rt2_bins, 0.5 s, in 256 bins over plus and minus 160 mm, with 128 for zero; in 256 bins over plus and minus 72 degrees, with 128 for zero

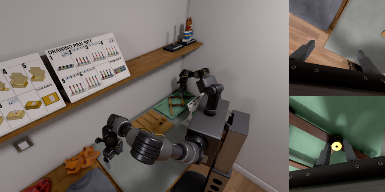R 421 -694 63, 0 0 -100, -28 -96 0, 33. L 447 448 360, 0 0 -100, 0 -100 0, 110. Base. Camera 7 826 1201, 42 -69 -59, -87 -49 -4

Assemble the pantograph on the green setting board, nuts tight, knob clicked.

0 128 128 128 128 128 128 193 128 128 128 128 128 128 0 128 128 128
